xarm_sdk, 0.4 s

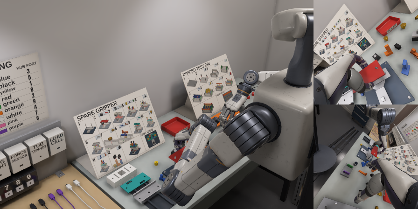R 415 -281 169, 0 0 -100, 8 100 0, 96, tips 15 -12 123, 21 106 124, 4 106 125, -13 107 122, -28 104 102. L 482 -5 106, 1 5 -100, -100 -1 -1, 51, tips 16 -13 124, 24 -79 125, 6 -79 125, -10 -42 56, -22 -42 51. Base. Camera -325 947 1059, 63 -60 -50, -69 -72 0
right.set_servo_cartesian([415.3, -281.4, 169.1, -179.9, 0.0, 175.3])
right.set_gripper_position(850)
right.move_thumb(15.0, -12.1, 123.1)
right.move_index(21.1, 105.7, 124.2)
right.move_middle(4.0, 106.3, 125.3)
right.move_ring(-12.5, 106.7, 121.6)
right.move_little(-28.1, 104.4, 102.2)
left.set_servo_cartesian([481.6, -5.4, 105.7, -179.2, 2.6, -89.6])
left.set_gripper_position(453)
left.move_thumb(15.6, -12.7, 124.2)
left.move_index(23.6, -78.7, 125.2)
left.move_middle(6.4, -79.0, 125.4)
left.move_ring(-9.9, -42.0, 56.2)
left.move_little(-21.8, -42.1, 50.8)
base.move(0.0, 0.0, 0.0)

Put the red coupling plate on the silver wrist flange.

right.set_servo_cartesian([415.4, -281.7, 169.1, -180.0, 0.0, 175.3])
right.move_thumb(14.9, -12.0, 123.1)
left.set_servo_cartesian([481.0, -4.9, 93.2, -179.3, 2.7, -89.6])
left.set_gripper_position(321)
left.move_thumb(16.4, -27.7, 122.3)
left.move_index(22.8, -70.4, 124.3)
left.move_middle(6.2, -71.7, 124.0)
left.move_ring(-10.4, -41.5, 56.9)
left.move_little(-21.5, -42.1, 50.7)
